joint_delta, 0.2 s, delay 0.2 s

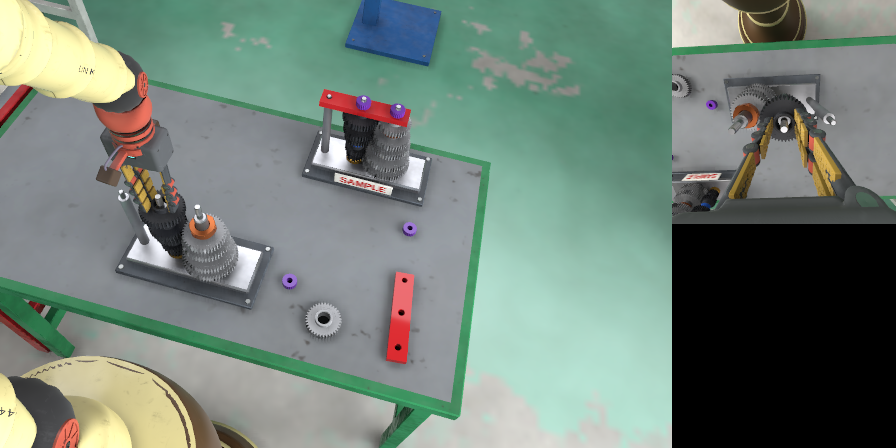R joints -12 -3 38 106 0 39 11, 466 94 217, -1 -1 -100, -3 100 -1, 35. Torso joints 280. Base. Camera 31 -310 1007, 53 9 -85, 28 -96 7

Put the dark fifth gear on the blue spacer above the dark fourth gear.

R499510507498500487502514 B500500500
